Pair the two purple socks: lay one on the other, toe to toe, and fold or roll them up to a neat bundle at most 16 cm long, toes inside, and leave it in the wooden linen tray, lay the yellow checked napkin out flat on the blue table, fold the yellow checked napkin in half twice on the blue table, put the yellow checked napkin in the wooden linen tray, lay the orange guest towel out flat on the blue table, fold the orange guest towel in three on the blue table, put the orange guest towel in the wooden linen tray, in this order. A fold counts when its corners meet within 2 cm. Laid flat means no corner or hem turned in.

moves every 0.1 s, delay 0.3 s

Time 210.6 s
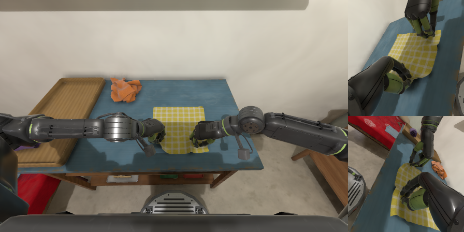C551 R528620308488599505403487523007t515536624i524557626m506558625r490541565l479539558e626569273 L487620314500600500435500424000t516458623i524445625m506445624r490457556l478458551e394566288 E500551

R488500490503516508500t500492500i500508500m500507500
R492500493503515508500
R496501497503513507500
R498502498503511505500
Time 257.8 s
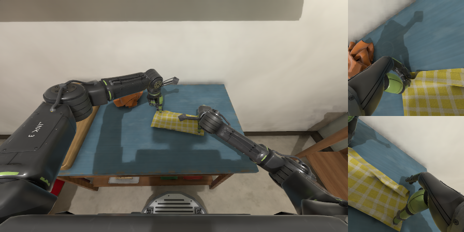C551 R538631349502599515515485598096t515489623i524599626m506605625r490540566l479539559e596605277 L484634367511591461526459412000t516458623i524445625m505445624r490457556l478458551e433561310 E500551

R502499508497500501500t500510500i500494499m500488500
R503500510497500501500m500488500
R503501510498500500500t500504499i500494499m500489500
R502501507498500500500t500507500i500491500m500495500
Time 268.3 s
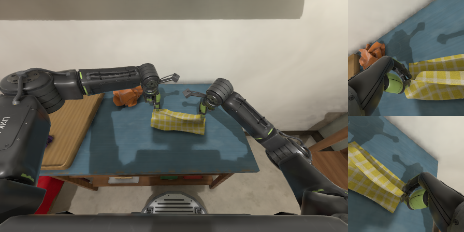C551 R538619342498598479510521597000t516544622i523553624m507552624r490543556l478542551e594597287 L483617354507595471522470407000t516458623i524445625m506446624r490457556l478458551e418550307 E500551

R498499486499500500500 L499497487502501501500
R498499488498500500500e503496498 L499498489502501501500
R499499490 L499498490502501500500
Rt500510496 L499499494501501500500
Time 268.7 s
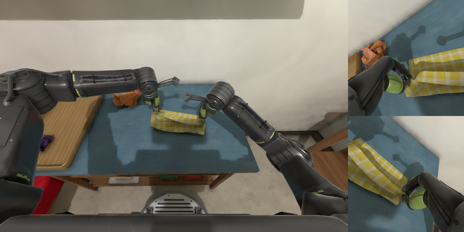C551 R537619337497597478510523597000t516544622i523553624m507552624r490543556l478542551e594598286 L482616349506596474521473406000t516458623i524445625m506446624r490457556l478458551e415549305 E500551

R500500497
hold
hold
hold
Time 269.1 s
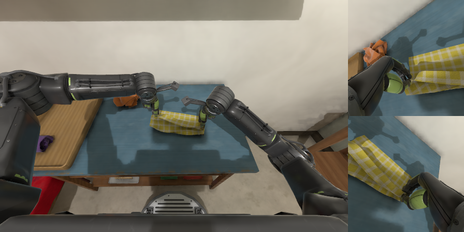C551 R537620333497597476510524597000t516544622i523553624m507552624r490543556l478542551e595598285 L482617347505597476520475405000t516458623i524445625m506446624r490457556l478458551e414550305 E500551

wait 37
R499499495e504496501 L500499498
R498499491501500500500 L500499497
R498499488502500500500e508495499 L500500496
R498500485 L499500495
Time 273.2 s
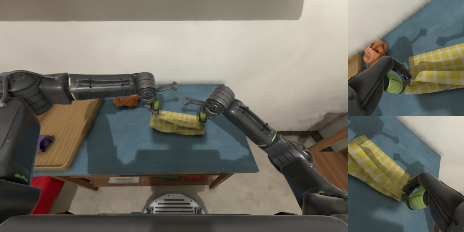C551 R537620333497597476510524597000t516544622i523553624m507552624r490543556l478542551e596598285 L482617346505597476520475405000t516458623i524445625m506446624r490457556l478458551e414549305 E500551

R498499485502500500500e507496499 L499500494
R497501485e507495499 L500500494
R497503486502500499500e507495499 L500500495
R497506487 L499500495
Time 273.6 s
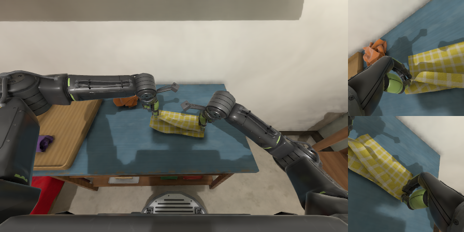C551 R535620327498598479510521597000t516544622i523553624m507551624r490543556l478542551e599596284 L482617344505597476520475405000t516458623i524445625m506446624r490457556l478458551e414549305 E500551

R498508489502500500500 L499500495
R498508490502500500500 L500500496
R499505493
hold
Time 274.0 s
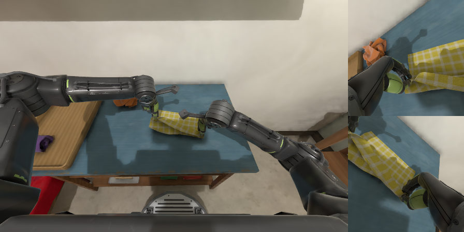C551 R535622322498598481510519598000t516544622i523553624m507551624r490543556l478542551e601596283 L482618343505597476520475405000t516458623i524445625m506446624r490457556l478458551e413550304 E500551

hold
hold
hold
hold
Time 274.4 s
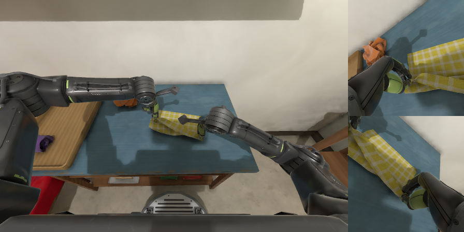C551 R534624321498598482510518598000t516544622i523553624m507551624r490543556l478542551e601597282 L482618343505597476520475405000t516458623i524445625m506446624r490457556l478458551e413550304 E500551

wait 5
R500493499 L499496498
R499488498 L500493497
R499483497e502488510 L500490497
R500481497e505481513 L499490497
R500481497e505479513 L499489496
